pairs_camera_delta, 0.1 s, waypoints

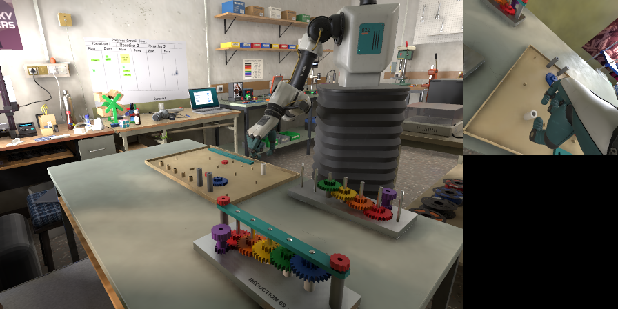R 102 13 900, 3 95 30, -79 20 -57, 15, tips 17 25 106, 17 68 107, 7 44 74, -10 41 66, -21 39 60. Base. Camera 1160, -3 -95 -30

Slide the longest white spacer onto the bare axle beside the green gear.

position x=+0 y=+12 z=+5 grip=+1 thumb thumb_x=+0 thumb_y=+0 thumb_z=+0 index index_x=+0 index_y=+1 index_z=+0 middle middle_x=+0 middle_y=+0 middle_z=+0 little little_x=+1 little_y=+0 little_z=-1 | base forward=+0 left=+0 turn_left=+0.0
